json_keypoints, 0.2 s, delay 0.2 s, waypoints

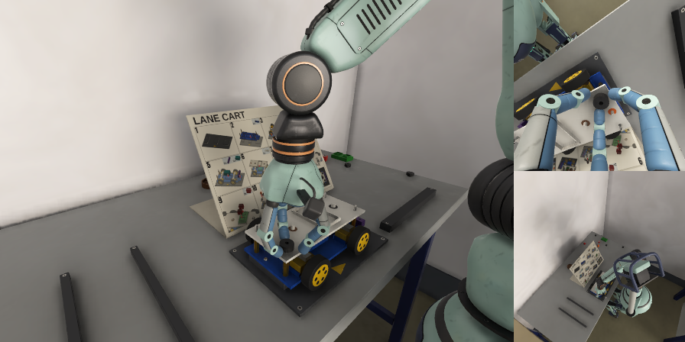R 213 225 96, 0 -1 -100, 87 49 0, 32, tips 0 -24 147, 21 12 147, -20 12 147. Base. Camera -20 488 360, 71 -60 -37, -64 -77 0
{"arm": {"points": [212.5, 226.0, 215.6, 190.2, 212.4, 95.7, 235.3, 237.8, 95.6], "thumb": [0.0, -24.0, 147.0], "index": [20.7, 12.1, 146.7], "middle": [-20.4, 11.9, 146.7]}, "base": [0.0, 0.0, 0.000]}

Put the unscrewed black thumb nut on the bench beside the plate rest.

{"arm": {"points": [212.4, 227.1, 215.6, 189.4, 237.5, 95.6, 235.4, 215.6, 95.7], "index": [20.8, 12.0, 146.8], "middle": [-19.8, 11.1, 146.7]}, "base": [0.2, -0.1, 0.000]}
